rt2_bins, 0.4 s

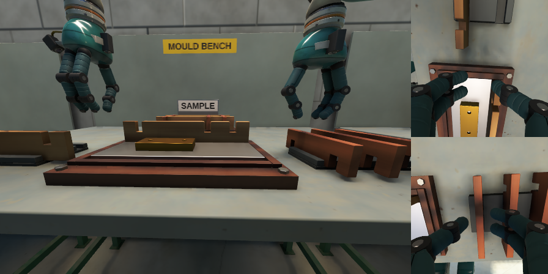R 493 -211 102, 1 0 -100, 0 -100 0, 29, tips 0 -24 145, 12 22 147, -12 22 146. L 480 240 116, -3 -1 -100, 100 0 -3, 31, tips 0 24 145, 12 -24 147, -12 -24 147. Base. Camera 188 3 107, 98 3 -20, 3 -100 0

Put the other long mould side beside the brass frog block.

0 128 128 128 128 128 128 196 128 128 128 128 128 128 128 128 128 114 203 127 128 124 128 192 128 128 128 128 128 128 128 128 128 128 128 128
